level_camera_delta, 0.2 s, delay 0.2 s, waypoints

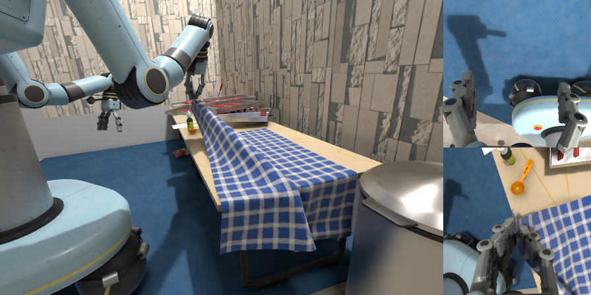R -110 78 851, -23 91 35, 97 25 -1, 3. L -531 223 1000, -11 97 -21, 88 0 -48, 104. Camera 582, -2 32 95, 100 7 0

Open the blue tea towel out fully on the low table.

R461519493499500497502 L500500500
